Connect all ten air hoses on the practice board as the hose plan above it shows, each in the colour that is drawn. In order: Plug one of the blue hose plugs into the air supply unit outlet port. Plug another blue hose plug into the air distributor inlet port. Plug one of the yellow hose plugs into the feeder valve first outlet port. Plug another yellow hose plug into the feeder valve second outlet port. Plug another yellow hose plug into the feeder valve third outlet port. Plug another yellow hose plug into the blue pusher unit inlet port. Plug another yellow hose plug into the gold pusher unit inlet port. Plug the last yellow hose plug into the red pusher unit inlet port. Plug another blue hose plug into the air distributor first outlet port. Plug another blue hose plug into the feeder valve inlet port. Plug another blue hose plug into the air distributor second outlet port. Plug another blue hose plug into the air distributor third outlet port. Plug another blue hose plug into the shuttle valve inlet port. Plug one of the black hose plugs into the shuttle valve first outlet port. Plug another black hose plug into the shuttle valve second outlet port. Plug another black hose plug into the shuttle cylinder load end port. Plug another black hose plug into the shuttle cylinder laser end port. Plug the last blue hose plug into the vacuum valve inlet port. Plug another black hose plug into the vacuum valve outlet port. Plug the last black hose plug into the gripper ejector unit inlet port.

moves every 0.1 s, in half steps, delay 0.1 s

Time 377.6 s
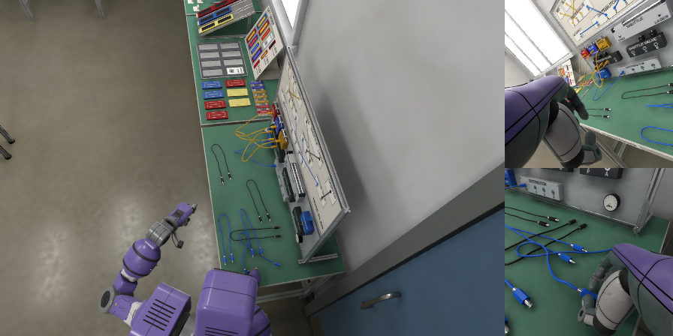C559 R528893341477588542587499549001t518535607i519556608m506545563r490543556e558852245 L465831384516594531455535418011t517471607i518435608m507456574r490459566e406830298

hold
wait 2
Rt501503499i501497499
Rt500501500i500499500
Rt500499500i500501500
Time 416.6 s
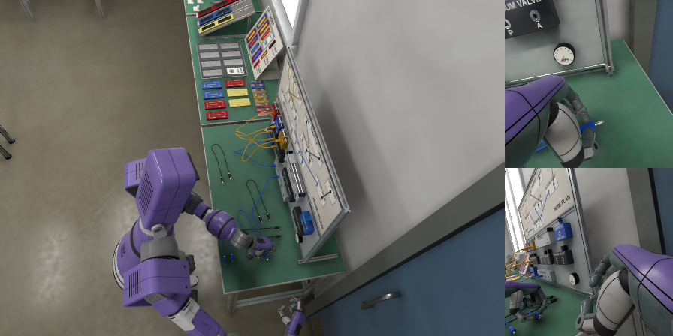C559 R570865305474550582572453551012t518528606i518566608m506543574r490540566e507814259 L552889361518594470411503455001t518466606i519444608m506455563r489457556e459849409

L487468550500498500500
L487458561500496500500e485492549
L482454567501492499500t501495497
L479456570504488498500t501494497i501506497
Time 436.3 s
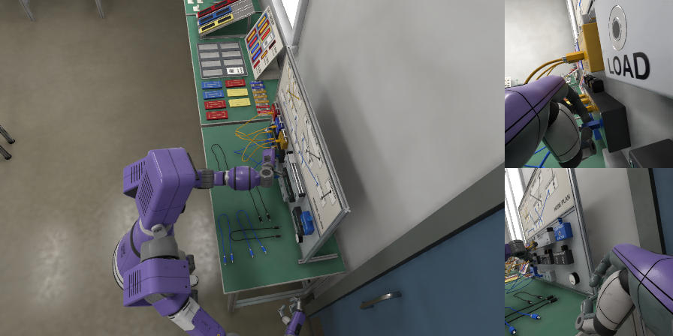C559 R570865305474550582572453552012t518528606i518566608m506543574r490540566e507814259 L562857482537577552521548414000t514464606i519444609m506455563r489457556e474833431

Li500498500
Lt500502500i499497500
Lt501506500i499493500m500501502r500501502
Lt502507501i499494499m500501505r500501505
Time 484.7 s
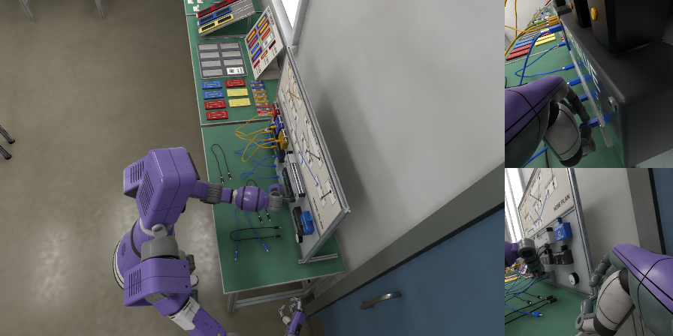C559 R570865305474550582572453552012t518528606i518566608m506543574r490540566e508814259 L571881436533594507518501402000t515461606i518441608m506455563r490457556e484834413

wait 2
L499496499
L501496499t504483488i504517489
L501496499500498500500t501494497i501507497
Lt500501500i500499500
Lt500501500
Lt500502500i500498500
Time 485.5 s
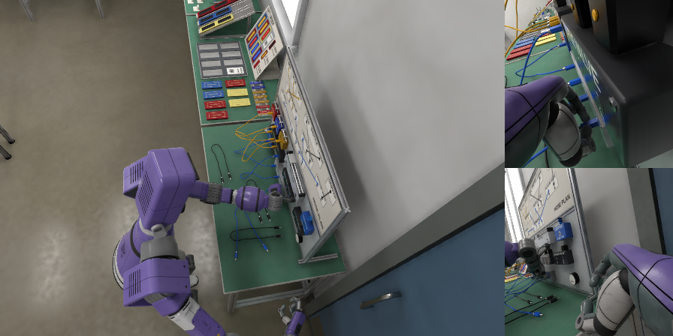C559 R570865305474550582572453552012t518528606i518566608m506543574r490540566e507814259 L571881436534594508518501402000t515462606i518440608m506455563r490457556e484834413

Lt500503500i500498500
Lt500508500i499495500m500500502r500501502
Lt501507500m500501506r500501505
Lt502505500i500499499m500502507r500503506
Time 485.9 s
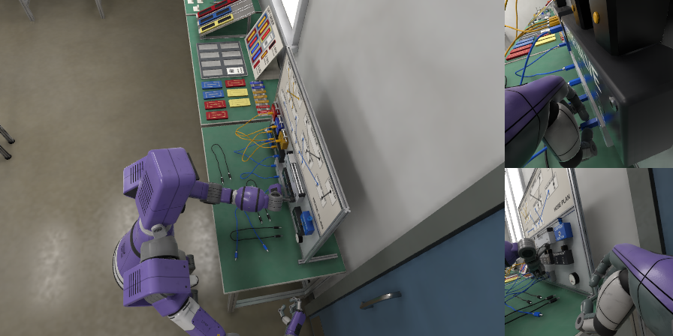C559 R570865305474550582572453551012t518528606i518566608m506543574r490540566e507814259 L571881436534594507518501402008t515468606i517435608m506456565r490458558e484834413

Lm500501507r500502506
Lm500500505r500501505
Lt501500500m500499504
hold
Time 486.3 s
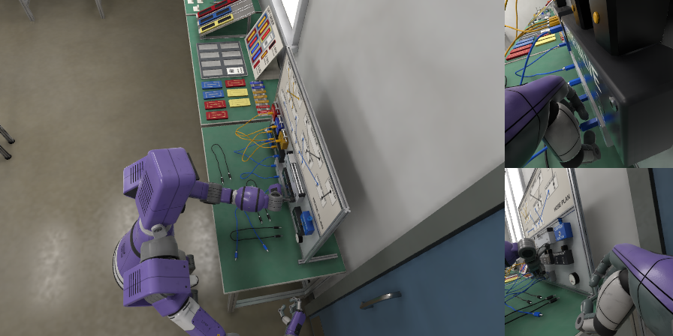C559 R570865305474550582572453551012t518528606i518566608m506543574r490540566e507814259 L571881436534594508518501402009t517470606i518436608m506457573r490460565e484834413

Lm500500501r500500501
hold
L497498500
L486496495499502501500
L468490490499504501500
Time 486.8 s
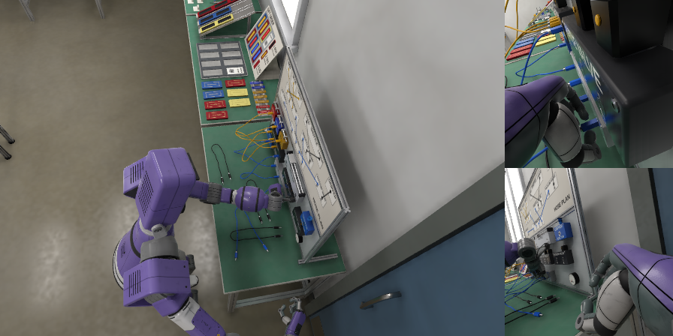C559 R570865305474550582572453551012t518528606i518566608m506543574r490540566e507814259 L570880436534594507517501402009t517470606i518436608m506457574r490460566e483835414

L451474482499512501500
L441458476500520503500
L436458466502526504500
L434466456502530504500e436522531
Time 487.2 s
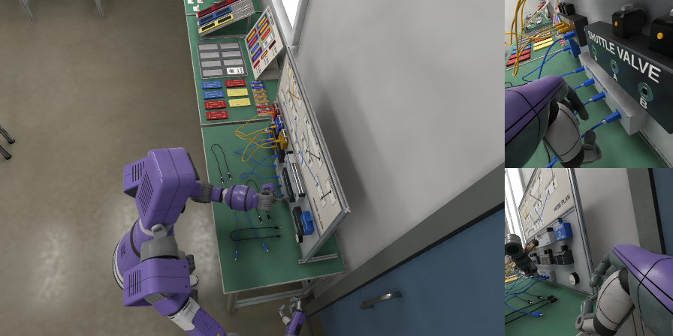C559 R570865305474550582572453551012t518528606i518566608m506543574r490540566e508814259 L558873430533594503504502400009t517470606i518436608m506457574r490460566e470842418

L433476449503532506500
L435482446502534507500
L443486447502534507500
L451488447503534506500
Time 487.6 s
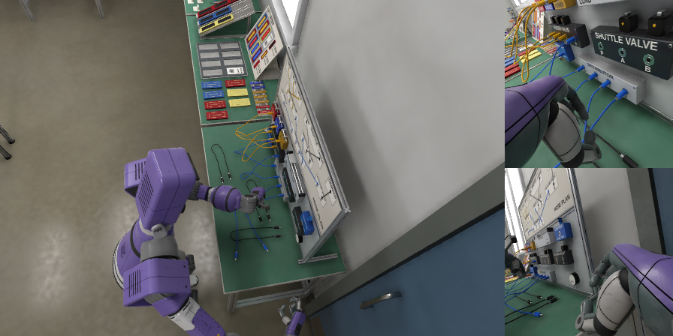C559 R570865305474550582572453551012t518528606i518566608m506543574r490540566e508814259 L546869420530595498482503402009t517470606i518436608m506457574r490460566e460845422

L462498449502532504500
L471510452500534503500t500501500
L480514454500534503500e473498521
L483514457500534500500
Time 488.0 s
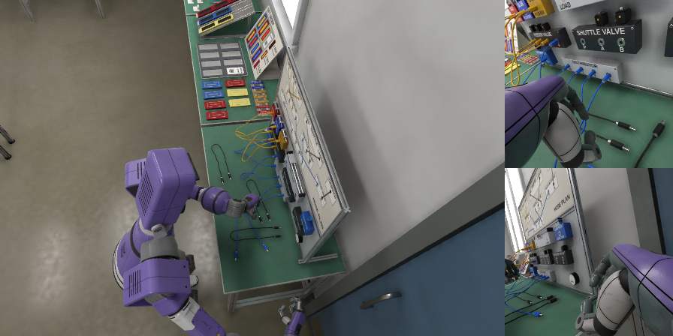C559 R570865305474550582572453551012t518528606i518566608m506543574r490540566e508814259 L537869408526596491455504411010t517471606i518436608m506457574r490460566e451846426

L483514457500534500500
L480514454500534503500i500499500
L478512453500534503500
L478512456500534500500
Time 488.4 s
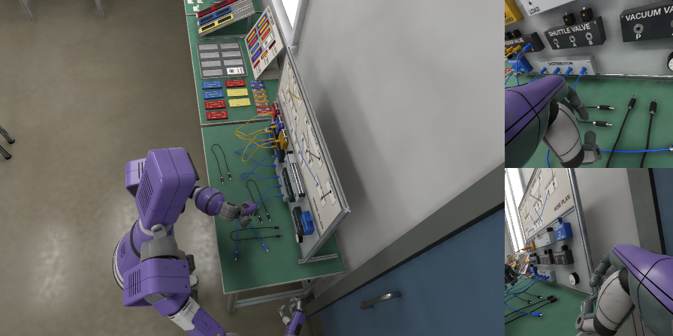C559 R570865305474550582572453551012t518528606i518566608m506543574r490540566e507814259 L533872398522597486434504425010t517471606i518435608m506457574r490460566e446845429

L478512456500534500500
L478510456500534500500t500501500
L480510457500534500500e494492519
L482512454500534500500
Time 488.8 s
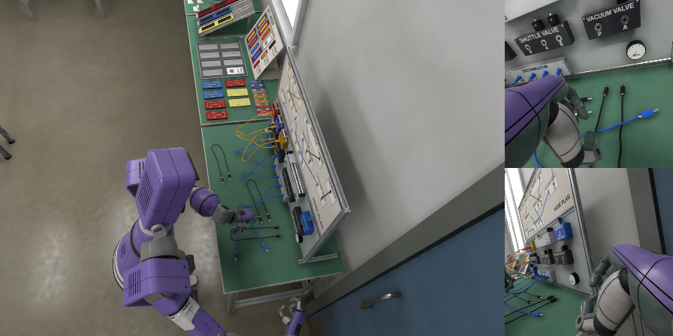C559 R570865305474550582572453552012t518528606i518566608m506543574r490540566e507814259 L528875388518597481417504445011t517472606i518435608m506457574r490460566e443844433

L482514454501534501500
L481514456500532503500i500499500
L480520457499534501500
L480526457500534500500
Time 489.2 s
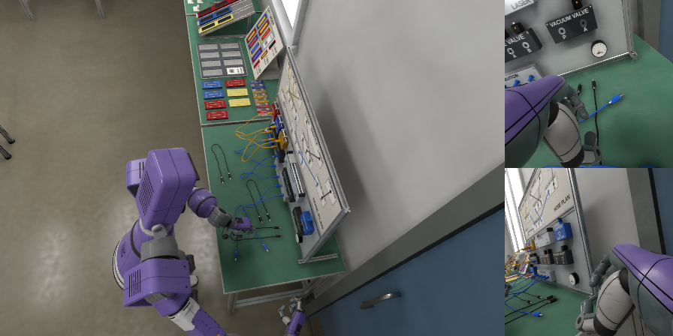C559 R570865305474550582572453551012t518528606i518566608m506543574r490540566e507814259 L524878379512597479407504465011t517472606i518434608m506457574r490460566e443843434

L480532457501534501500
L480536454501534501500t500501500e507494507
L481538456500534500500
L483536460500532500500
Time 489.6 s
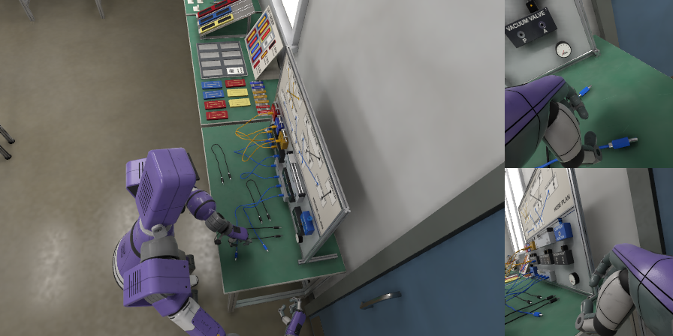C559 R570865305474550582572453551012t518528606i518566608m506543574r490540566e507814259 L519886368505597477400504493012t517472606i518434608m506457574r490460566e443842435

L485530470501524501500
L492518479500516500500
hold
hold
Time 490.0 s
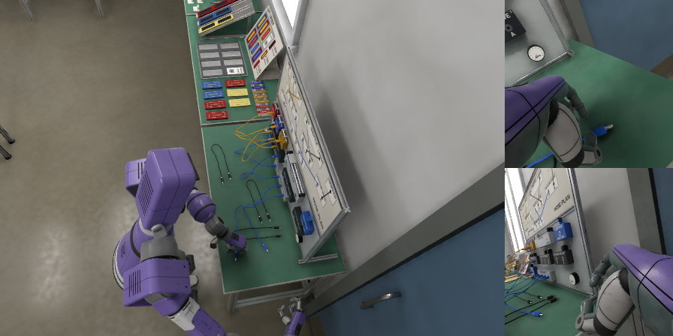C559 R570865305474550582572453551012t518528606i518566608m506543574r490540566e507814259 L517890363502597477400504506012t517473606i518434608m506457574r490460566e444842435

L500500500
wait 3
L499506499
L496514499500500503500
L496520499
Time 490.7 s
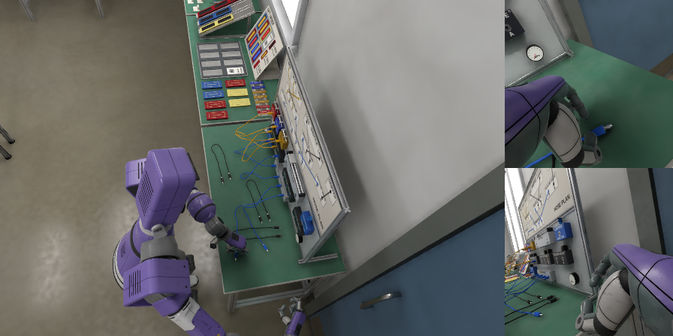C559 R570865305474550582572453551012t518528606i518566608m506543574r490540566e507814259 L517892363502597477400503506012t517473606i518434608m506457574r490460566e444843435

L497520500
L497518500
L500512500
hold
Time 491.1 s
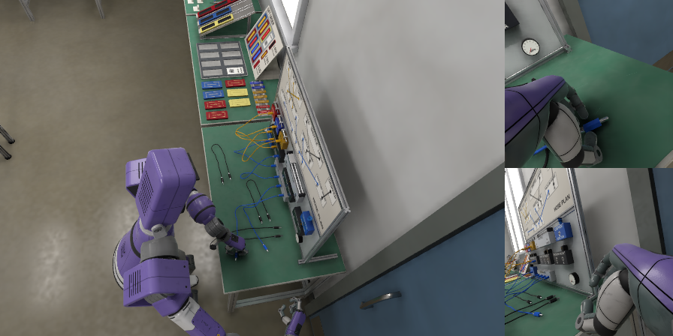C559 R570865305474550582572453551012t518528606i518566608m506543574r490540566e507814259 L516895363501597477400502506012t517473606i518434608m506457574r490460566e443843434

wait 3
L500502500
L500504500
hold
hold
L500504500
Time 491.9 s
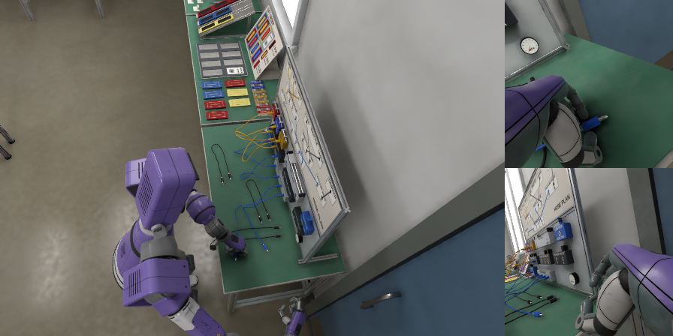C559 R570865305474550582572453551012t518528606i518566608m506543574r490540566e507814259 L516896363501597477400502506012t517472606i518434608m506457574r490460566e443843434

hold
L500502500t500500501
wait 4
Lt500495500i500505500
hold
Li500505500
Li501505500
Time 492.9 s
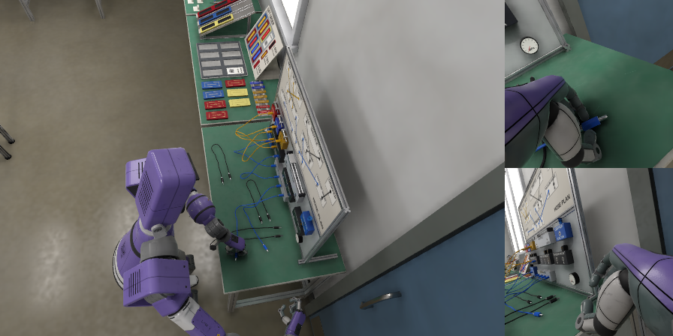C559 R570865305474550582572453551012t518528606i518566608m506543574r490540566e507814259 L516896363501597477400502506006t518469606i518438608m506457574r490460566e443843434

Li501505500
Lt500498500i501505500
Lt500497500i500503500
Lt500499500i500501499
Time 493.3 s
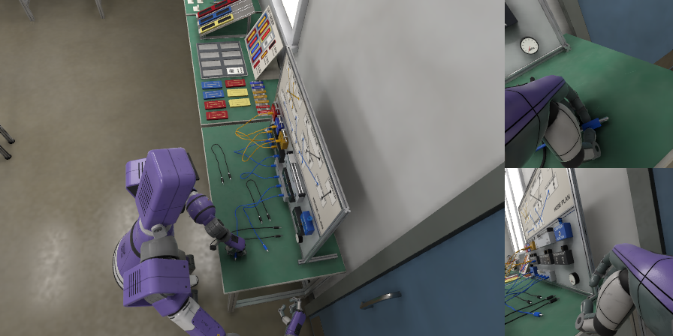C559 R570865305474550582572453551012t518528606i518566608m506543574r490540566e507814259 L516896363501597477400502506003t518468606i519443608m506457574r490460566e443843434

Lt500497499i500503498m500500498r500500498
Lm500500497r500500497
Lt500496498i501505498m500500497r500500497
Lm500500497r500500497
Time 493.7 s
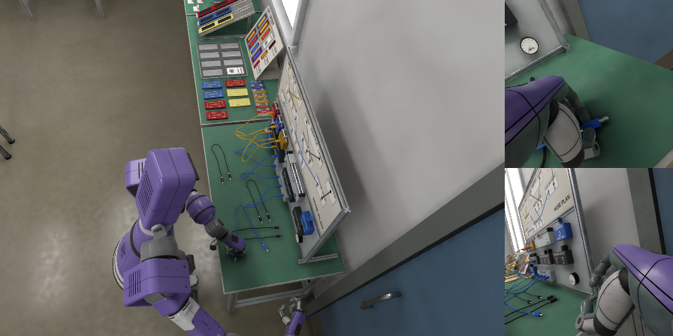C559 R570865305474550582572453551012t518528606i518566608m506543574r490540566e507814259 L516896363501597477400502506002t518466606i518443608m507456571r490460563e443843434

Lt500497499m500500497r500500497
Lm500500497r500500497
hold
Lm500500497r500499498
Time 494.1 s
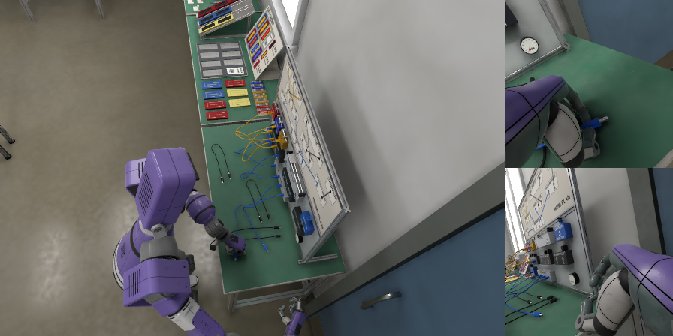C559 R570865305474550582572453551012t518528606i518566608m506543574r490540566e507814259 L516896363501597477400502506001t518466606i519443608m507456567r490460560e443843434

hold
L500496500t501492496i502509495m500499499r500499499
L501490499t502485492i503515491
L503486500t502480488i503519487m500499499r500499499
L501484499t502482489i503517489m500500498r500499498
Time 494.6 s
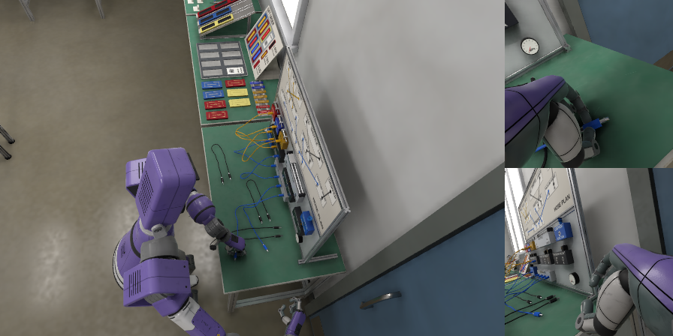C559 R570865305474550582572453551012t518528606i518566608m506543574r490540566e507814259 L516895362501597477400502506000t518466606i519445607m507456566r490458558e444843434

L500482500t501485492i502514492m500500497
L500480500t501490494i502510494r500499498
L500486500t500490495m500499498
L500494500
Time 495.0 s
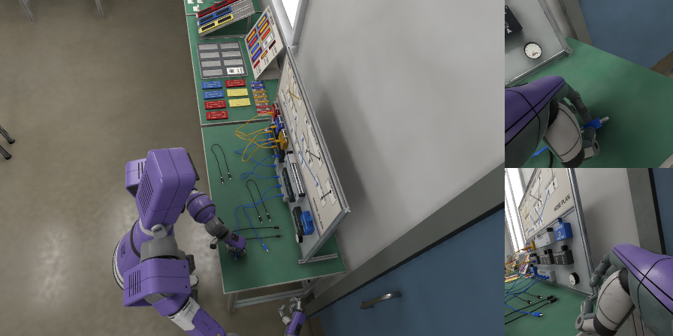C559 R570865305474550582572453551012t518528606i518566608m506543574r490540566e507814259 L516891363501597477400502506000t518466606i522445608m507455563r490457556e444843435

Lt501490494i498509494
hold
hold
hold
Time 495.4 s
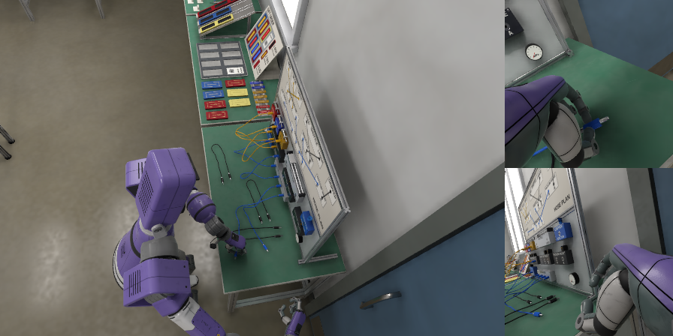C559 R570865305474550582572453551012t518528606i518566608m506543574r490540566e507814259 L516890363501597477400502506001t518465606i519445608m507454562r490457555e444843435

hold
hold
hold
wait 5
L503480508500496500500
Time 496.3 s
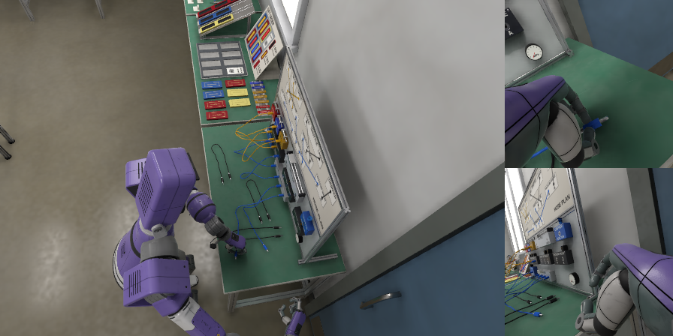C559 R570865305474550582572453551012t518528606i518566608m506543574r490540566e507814259 L516891363501597477400502506001t518465606i519445608m507454562r490457555e444843435

L506460517500492500500
L508446529500484500500
L512438541500478503500
L509446549500474503500t501489494i502510494m500500501e504488517
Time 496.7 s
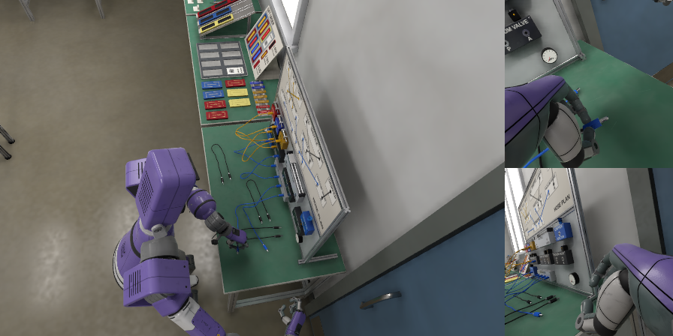C559 R570865305474550582572453551012t518528606i518566608m506543574r490540566e507814259 L518880369503597477400502495001t518465606i519445608m507454562r490457555e444841437

L511458556500470503500t502487493i503512493
L512468558499468501500t502485491i503514491
L514474556497466503500t502483490i503516490
L514476556499466504500i503515490
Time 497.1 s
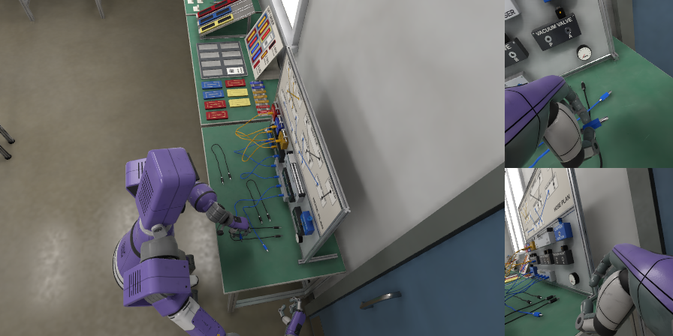C559 R570865305474550582572453551012t518528606i518566608m506543574r490540566e507814259 L521872381507597477404500471001t518465606i519445608m507454563r490457555e443839440

L512476558500468503500t502485492i503513492
L512474558499468501500t502485491i503514491e503492511
L512474560497466503500t501489494i502510494m500500499
L514478559497466503500t501490494i502509494
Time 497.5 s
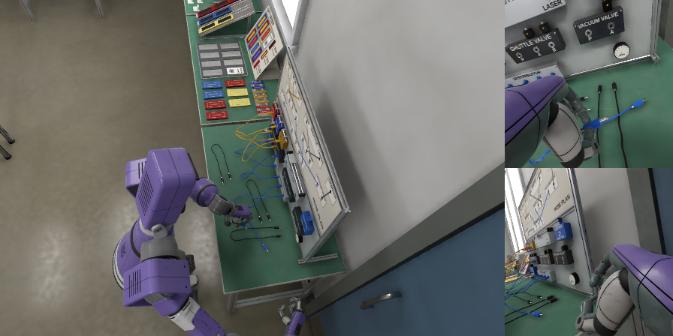C559 R570865305474550582572453551012t518528606i518566608m506543574r490540566e507814259 L524866394510597477415497448001t518465606i519445608m507454563r490457555e443838442

L514480556497466503500
L515482552497468503500t501488493i502511493
L516482550496468504500t501490495i502509495m500500501
L516486553494466503500
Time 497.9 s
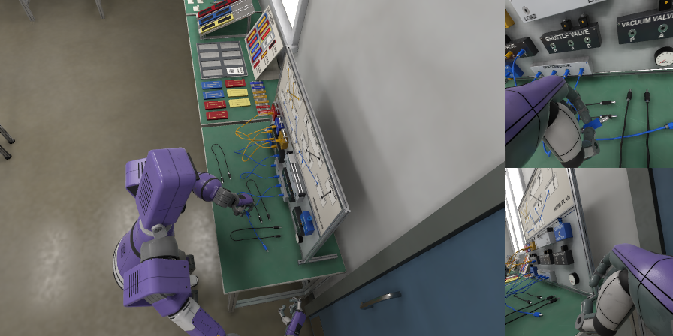C559 R570865305474550582572453551012t518528606i518566608m506543574r490540566e507814259 L527862405513596477428494431001t518466606i521445608m507454562r490457555e444838442

L518488554494468503500
L518490554494468503500e517494502
L518488552494468503500
L516488553496466504500
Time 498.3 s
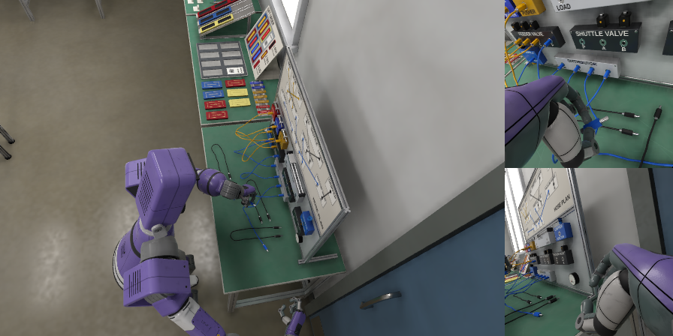C559 R570865305474550582572453551012t518528606i518566608m506543574r490540566e507814259 L531859418517596476450488414001t518465606i520445608m507454563r490457555e448837442

L514490553496466504500
L517488556496468502500
L521488554493468502500
L529492551490468502500
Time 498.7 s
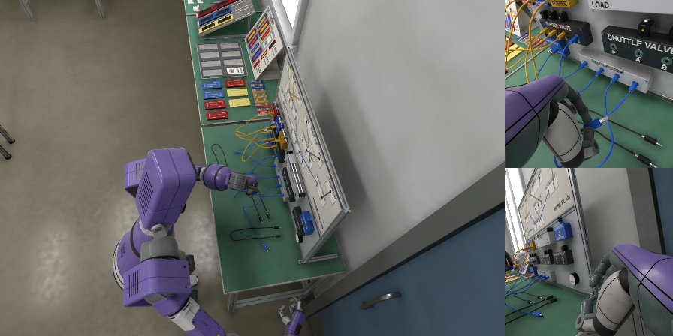C559 R570865305474550582572453551012t518528606i518566608m506543574r490540566e507814259 L534857428520595477471483406001t518465606i520445608m507454563r490457555e451837442

L536498549490468502500
L542500546489470500500
L544500546486470501500t502487493i501511493
L547502543486470501500t503485491i502513491e548484492
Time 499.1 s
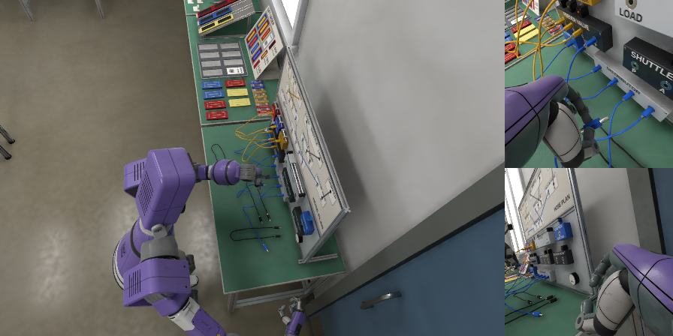C559 R570865305474550582572453551012t518528606i518566608m506543574r490540566e507814259 L543856439525593473494474404001t518465606i520445608m507454563r490457555e459836439

L550506543489470500500t503483490i502515490
L560506538493474499500t503481488i503516488
L565504533497480500500t503479487i504518487
L553504522500488500500t503479486
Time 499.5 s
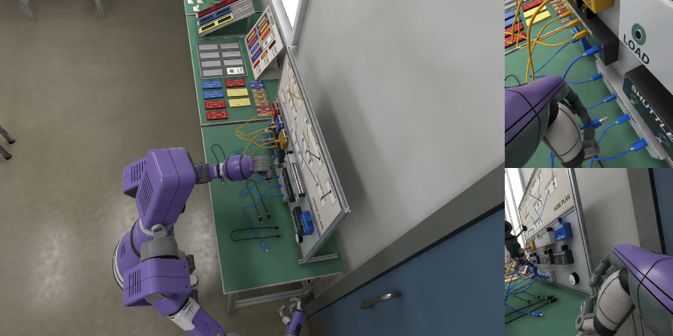C559 R570865305474550582572453552012t518528606i518566608m506543574r490540566e507814259 L555857448530591471514466407001t518465606i519445608m507454563r490457555e471832437

L535504513500494500500
L517502505
Lt503480487i504517488
L500500500501500499500t502485490i503514491m500500499
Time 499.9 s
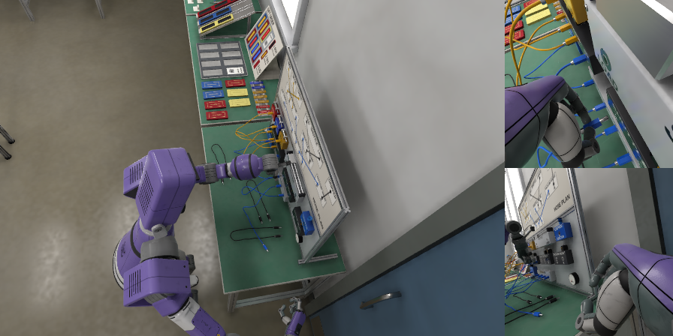C559 R570865305474550582572453552012t518528606i518566608m506543574r490540566e507814259 L561858450531591472518466408000t518465607i519445608m507454563r490457555e479828435

Lt501489493i502510494r500499499
Lt501490494i502509495
hold
Lr500501501
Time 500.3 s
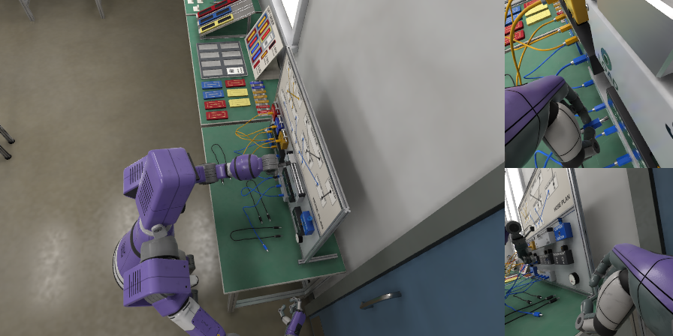C559 R570865305474550582572453551012t518528606i518566608m506543574r490540566e507814259 L561858450531591472518466408001t518465607i520445608m507454562r490456555e478828435

hold
hold
hold
hold
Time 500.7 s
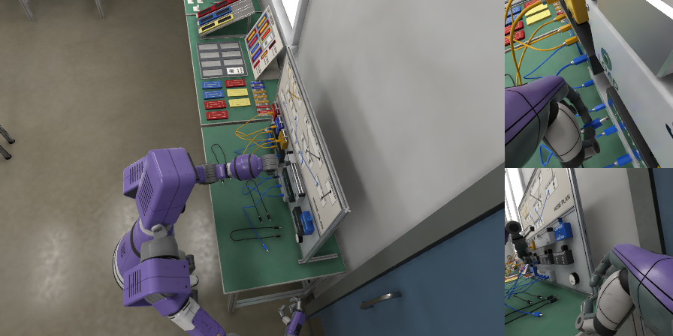C559 R570865305474550582572453551012t518528606i518566608m506543574r490540566e507814259 L561858450532591472518466408001t518465607i520445608m507454562r490457556e478828435

hold
hold
hold
hold
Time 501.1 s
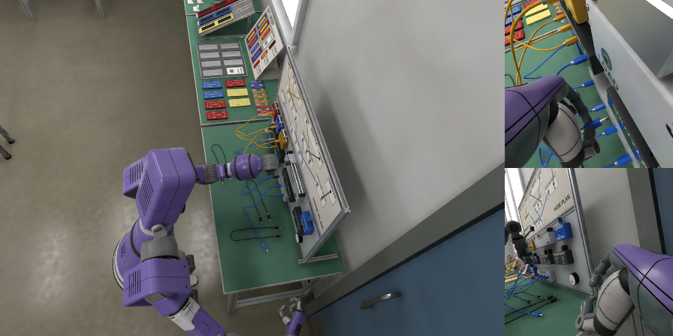C559 R570865305474550582572453551012t518528606i518566608m506543574r490540566e507814259 L561858450532591472518466408001t518465607i520445608m507454562r490457556e478828435

hold
hold
hold
hold
L504500498499500501500i501510494m500500501
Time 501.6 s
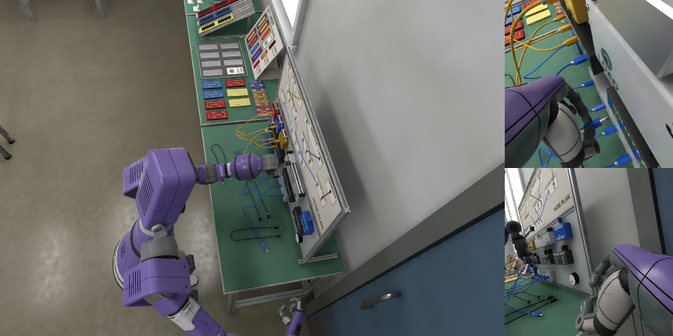C559 R570865305474550582572453551012t518528606i518566608m506543574r490540566e507814259 L561858450532591472518466408001t518465607i520445608m507454562r490457556e478828435

L506498497499498504500t501488493
L507498498500498506500
L507498498500500506500
L507498498497500506500
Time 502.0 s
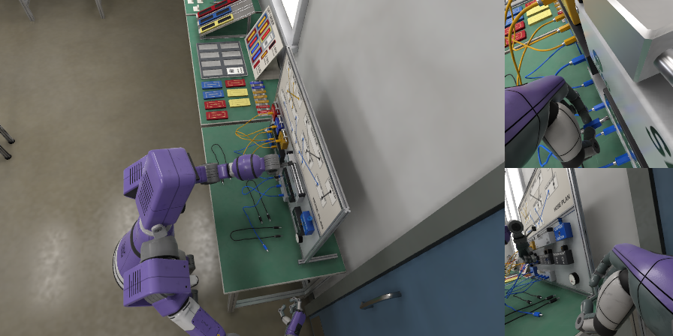C559 R570865305474550582572453551012t518528606i518566608m506543574r490540566e507814259 L563858450528592472520466408001t518465607i520445608m507454563r490457556e481826434

L506500500499500504500
L504500501500500503500
hold
hold
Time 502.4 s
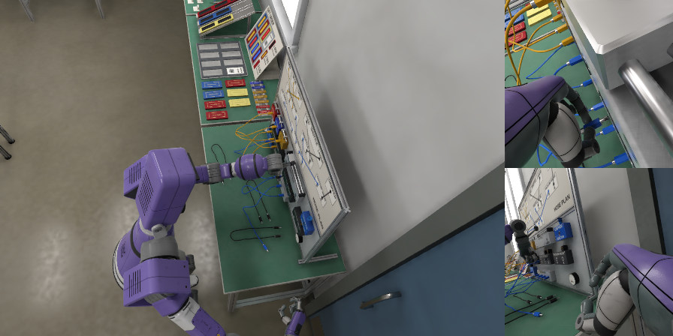C559 R570865305474550582572453551012t518528606i518566608m506543574r490540566e507814259 L564858450526592471520466408001t518465607i520445608m507454563r490457556e483825433

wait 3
L501500501
hold
L506498500
L506498500
L506500500
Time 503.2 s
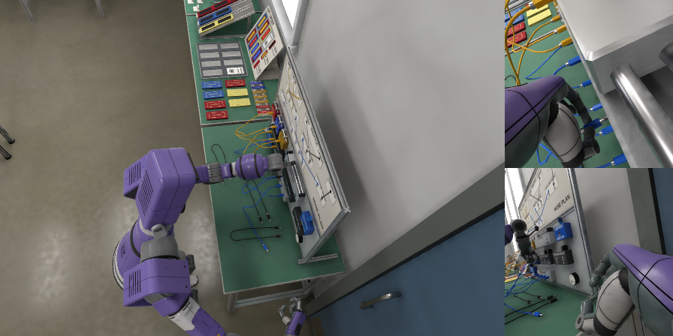C559 R570865305474550582572453551012t518528606i518566608m506543574r490540566e507814259 L564858450526592472520466408001t518465606i520445608m507454563r490457556e484824433

L504500501
L504498501
L504498501
Lt503486491i502512492
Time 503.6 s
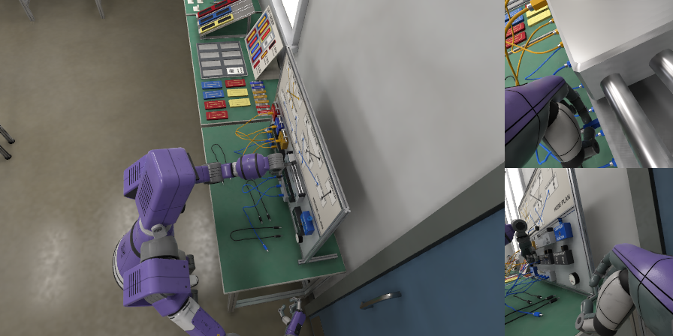C559 R570865305474550582572453551012t518528606i518566608m506543574r490540566e507814259 L565857451526592472521466408001t518465606i520445608m507454563r490457556e485824433

Lt503484490i502515491
Lt503481488i503516489
Lt503483490i503514491
Lt503481488i503516489
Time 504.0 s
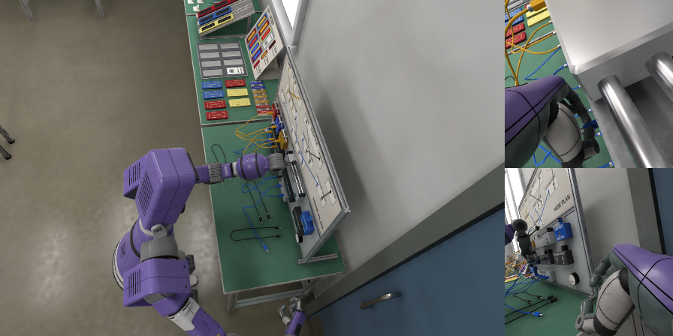C559 R570865305474550582572453551012t518528606i518566608m506543574r490540566e507814259 L565857450526592472520466408000t518465606i519445608m507454563r490457556e485824433

Lt503479486i504518487
Lt504477484i505520485
Lt504476483i505521484
L503502500
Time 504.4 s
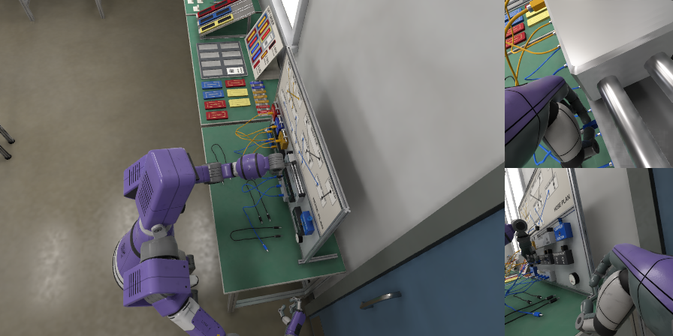C559 R570865305474550582572453551012t518528606i518566608m506543574r490540566e507814259 L565857450526592472520466408000t518465607i519445608m507454563r490457556e485824433

L507502501
L511502502500500497500
L513502504
L513502504501500496500
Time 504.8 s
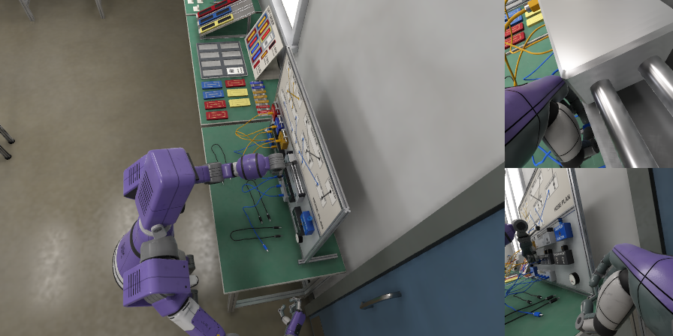C559 R569865305474550582572453551012t518528606i518566608m506543574r490540566e507814259 L566858451527592472520466408000t517465607i519445608m507454563r490457556e485823433

L516502504
L516502504500500497500
L519500503500500497500
L521500503501500496500
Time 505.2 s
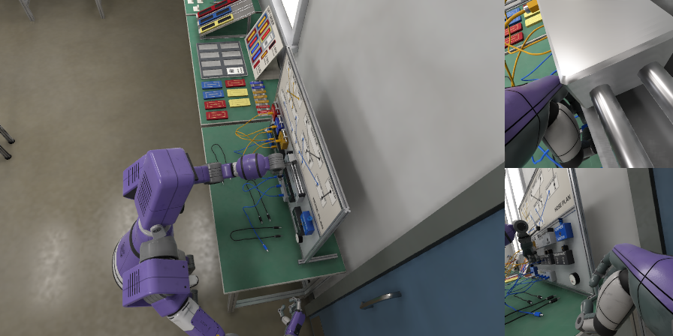C559 R569865305474550582572453551012t518528606i518566608m506543574r490540566e507814259 L567857451529592472520466408000t515465606i519445608m507454563r490457556e485823433

L521500503t505477484i505522483
L517502502500500497500
hold
hold
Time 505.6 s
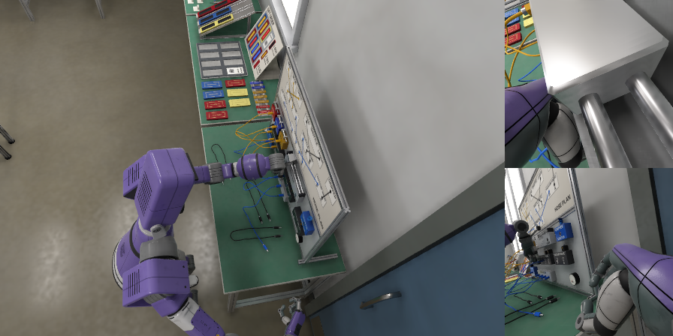C559 R569865305474550582572453551012t518528606i518566608m506543574r490540566e507814259 L568857452531591473519466408000t514465606i519445608m507454563r490457556e486823432

hold
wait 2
L510502501
L507502498
L503502497
